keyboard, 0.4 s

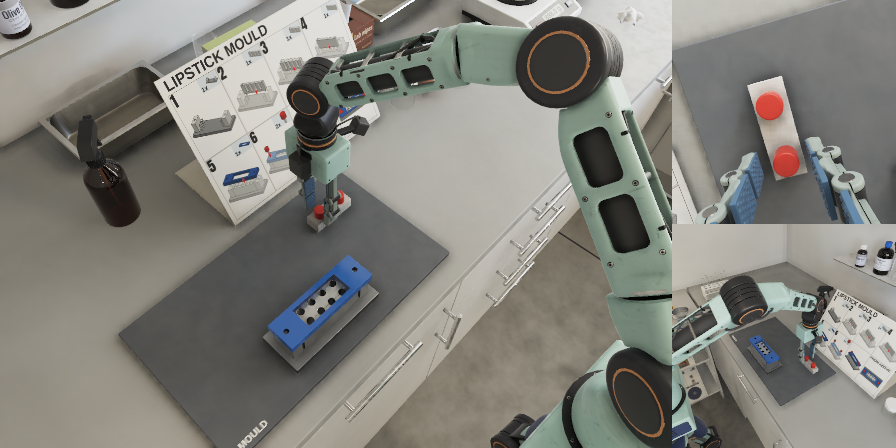R -28 827 634, 0 100 0, 72 0 -70, 42. Base. Camera 1785, 0 81 58, 100 0 0

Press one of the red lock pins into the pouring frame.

> s1 x10
